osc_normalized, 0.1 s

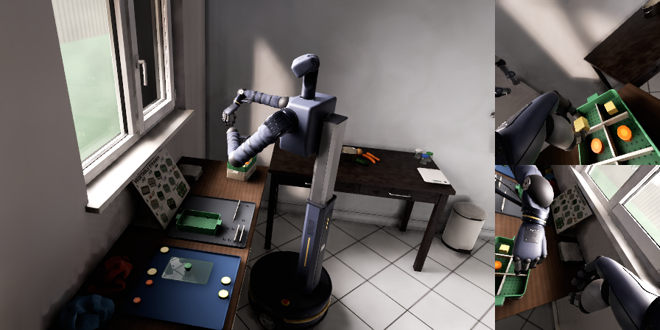R 681 -165 289, 0 0 -100, 22 98 0, 14, tips 15 32 125, 21 61 125, 4 61 126, -12 62 122, -28 63 109. L 549 -106 152, 7 -15 -99, -40 90 -17, 10, tips 15 -29 124, 15 -65 125, 6 -44 69, -10 -41 62, -21 -40 56. Base. Camera -734 1555 1119, 53 -72 -45, -79 -61 5

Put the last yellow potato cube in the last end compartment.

[0.000, 0.000, 0.000, 0.000, 0.000, 0.000, 0.72, 0.000, 0.000, 0.000, 0.000, 0.000, 0.000, 0.000, 0.000, 0.000, 0.000, 0.000, 0.000, 0.000, 0.000, 0.000, 0.019, -0.052, -0.023, -0.002, 0.001, -0.052, 1.00, 0.000, -0.023, -0.007, 0.000, 0.025, -0.007, 0.007, 0.002, -0.005, 0.000, 0.000, 0.000, 0.001, -0.005, -0.008, 0.000, 0.000, 0.000]
